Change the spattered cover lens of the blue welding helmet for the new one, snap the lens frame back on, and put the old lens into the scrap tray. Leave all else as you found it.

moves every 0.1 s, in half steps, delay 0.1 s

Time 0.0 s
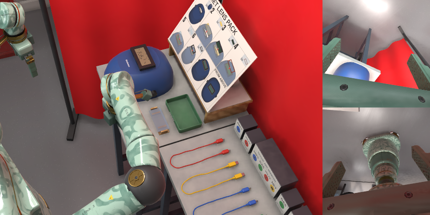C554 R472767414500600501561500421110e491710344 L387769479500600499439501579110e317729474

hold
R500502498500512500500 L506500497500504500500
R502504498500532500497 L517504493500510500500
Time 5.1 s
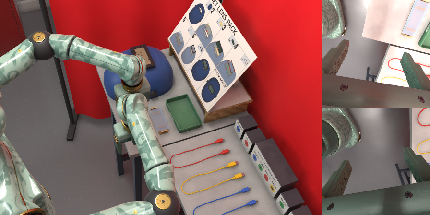C554 R482789415500600500592500539086e502742346 L479793455500600500592500539086e408734472

B520525498
B521527498
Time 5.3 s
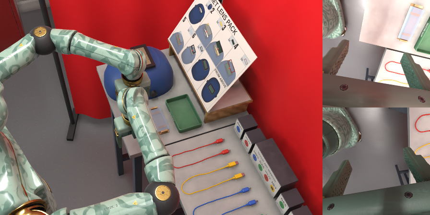C554 R482789421500600500592500539086e502742351 L479793461500600500592500538086e409734478

B523529498
B524530498
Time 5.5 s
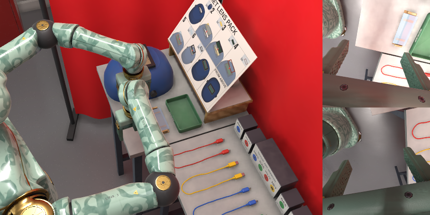C554 R482789428500600500592500538086e502742358 L479793468500600500592500538086e409734485

B525531498
B525533498
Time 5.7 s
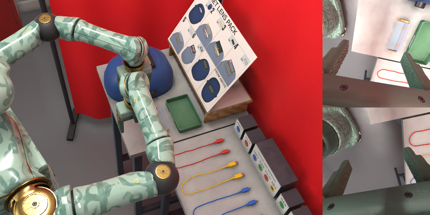C554 R482789436500600500592500538086e502742366 L480793476500600500593500538086e410734493

B526533498
B526533498
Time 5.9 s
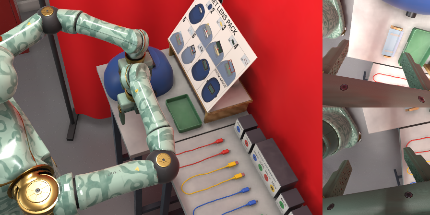C554 R483789444500600500593500538086e502742374 L480793484500600500593500538086e410734502

B526533498
B526533498
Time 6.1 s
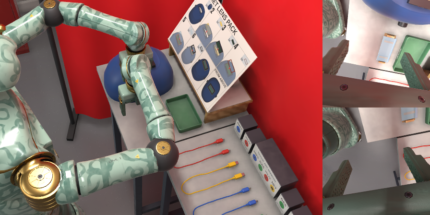C554 R483789453500600500593500538086e502742383 L481793493500600500593500537086e411734510

B526533498
B525532498
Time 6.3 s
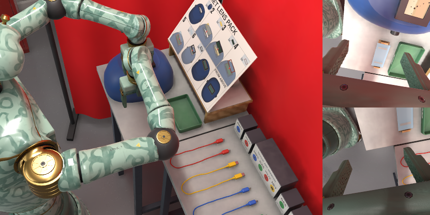C554 R484789461500600500593500537086e502742391 L481793501500600500593500537086e411734519

B524530498
B523529498
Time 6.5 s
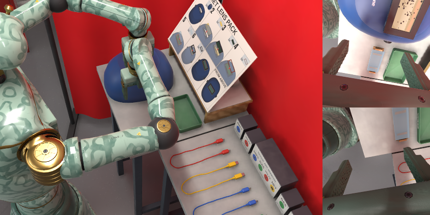C554 R484789470500600500593500537086e503742400 L482793510500600500593500537086e412734528

B522528498
B520526498
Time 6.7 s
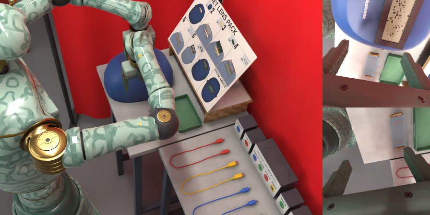C554 R484789477500600500593500537086e503742407 L482793517500600500593500537086e412734536

B518523498
B517521498
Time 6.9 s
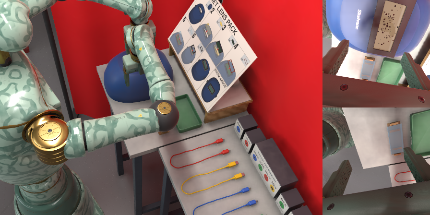C554 R485789484500600500593500536086e503742414 L483793524500600500593500536086e413734543

B515518499
B512515499
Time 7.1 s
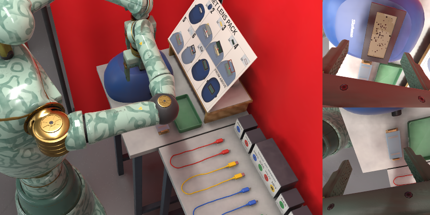C554 R485789490500600500593500536086e503742420 L483793530500600500593500536086e413734548

B510513499
B508510499
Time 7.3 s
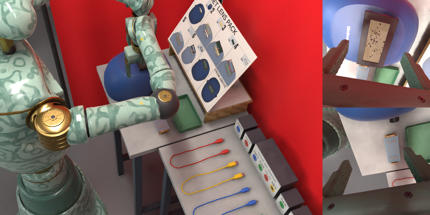C554 R486789494500600500593500536086e503742424 L484794534500600500593500536086e414734553

B505507500
hold
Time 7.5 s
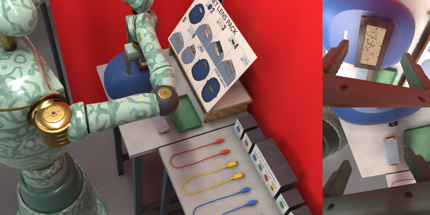C554 R485789496500600500593500536086e503742426 L484793537500600500593500536086e414734555

hold
hold
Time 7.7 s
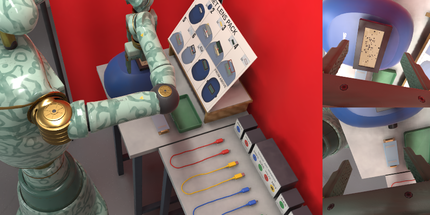C554 R486789498500600500593500536086e503742427 L484793538500600500593500536086e414734556

hold
hold
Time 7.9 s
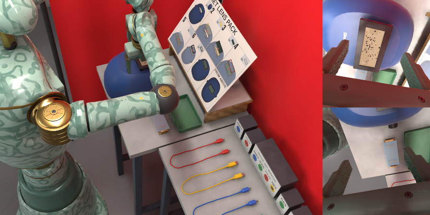C554 R485789497500600500593500536086e503742427 L484793537500600500593500536086e414734556

R495506507507500503460
R490512514515500505460
